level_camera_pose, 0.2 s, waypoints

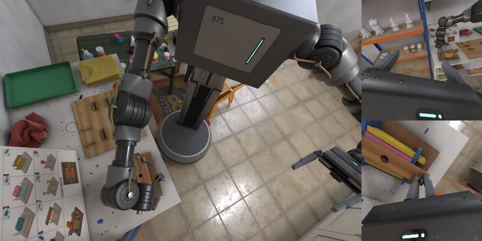R -40 769 6, 0 100 0, 90 0 -44, 15. L 421 410 33, -87 28 -40, -28 39 88, 110. Camera 862, 13 89 43, 99 -14 0
R490692252500600500590500456015 L605603258413528460472539588110

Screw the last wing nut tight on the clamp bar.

R490692252500600500589500455041
